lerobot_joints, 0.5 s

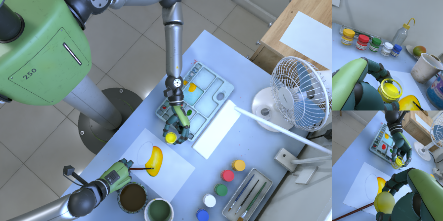R joints 67 57 -88 119 88 -48 -28, 401 -123 162, 0 -1 -100, 11 99 -1, 36, tips 15 21 124, 24 71 125, 6 73 125, -10 43 56, -22 42 51. L joints 17 52 -59 106 -29 -6 145, 461 96 87, 10 -89 -45, -99 -10 -3, 37, tips 15 -20 124, 23 -71 125, 6 -73 125, -10 -43 56, -22 -42 51. Camera 532 -7 1066, -16 18 -97, 77 64 -1
{"right_j1.pos": 67.5, "right_j2.pos": 57.3, "right_j3.pos": -87.5, "right_j4.pos": 119.2, "right_j5.pos": 87.8, "right_j6.pos": -48.1, "right_j7.pos": -27.8, "right_grip.pos": 37, "right_thumb_x.pos": 14.9, "right_thumb_y.pos": 20.8, "right_thumb_z.pos": 124.3, "right_index_x.pos": 24.2, "right_index_y.pos": 70.9, "right_index_z.pos": 125.5, "right_middle_x.pos": 6.1, "right_middle_y.pos": 72.6, "right_middle_z.pos": 125.3, "right_ring_x.pos": -9.8, "right_ring_y.pos": 42.6, "right_ring_z.pos": 55.9, "right_little_x.pos": -21.9, "right_little_y.pos": 42.1, "right_little_z.pos": 50.9, "left_j1.pos": 16.8, "left_j2.pos": 52.2, "left_j3.pos": -58.5, "left_j4.pos": 106.2, "left_j5.pos": -28.8, "left_j6.pos": -5.7, "left_j7.pos": 144.7, "left_grip.pos": 39, "left_thumb_x.pos": 15.3, "left_thumb_y.pos": -19.9, "left_thumb_z.pos": 124.1, "left_index_x.pos": 23.4, "left_index_y.pos": -71.1, "left_index_z.pos": 125.3, "left_middle_x.pos": 5.8, "left_middle_y.pos": -73.5, "left_middle_z.pos": 125.1, "left_ring_x.pos": -10.0, "left_ring_y.pos": -43.0, "left_ring_z.pos": 56.0, "left_little_x.pos": -21.7, "left_little_y.pos": -41.5, "left_little_z.pos": 51.3}

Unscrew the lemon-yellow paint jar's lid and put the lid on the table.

{"right_j1.pos": 56.2, "right_j2.pos": 66.3, "right_j3.pos": -85.0, "right_j4.pos": 133.1, "right_j5.pos": 42.2, "right_j6.pos": -48.4, "right_j7.pos": 33.9, "right_grip.pos": 22, "right_thumb_x.pos": 18.8, "right_thumb_y.pos": 56.7, "right_thumb_z.pos": 112.3, "right_index_x.pos": 21.6, "right_index_y.pos": 53.1, "right_index_z.pos": 120.4, "right_middle_x.pos": 5.8, "right_middle_y.pos": 54.7, "right_middle_z.pos": 119.3, "right_ring_x.pos": -10.0, "right_ring_y.pos": 42.0, "right_ring_z.pos": 56.4, "right_little_x.pos": -21.6, "right_little_y.pos": 42.2, "right_little_z.pos": 51.0, "left_j1.pos": 0.2, "left_j2.pos": 53.5, "left_j3.pos": -42.6, "left_j4.pos": 111.6, "left_j5.pos": -33.9, "left_j6.pos": -20.3, "left_j7.pos": 149.2, "left_grip.pos": 24, "left_thumb_x.pos": 19.0, "left_thumb_y.pos": -54.8, "left_thumb_z.pos": 112.1, "left_index_x.pos": 21.7, "left_index_y.pos": -55.0, "left_index_z.pos": 120.4, "left_middle_x.pos": 5.4, "left_middle_y.pos": -55.3, "left_middle_z.pos": 119.1, "left_ring_x.pos": -10.3, "left_ring_y.pos": -42.4, "left_ring_z.pos": 56.2, "left_little_x.pos": -21.1, "left_little_y.pos": -40.6, "left_little_z.pos": 52.2}
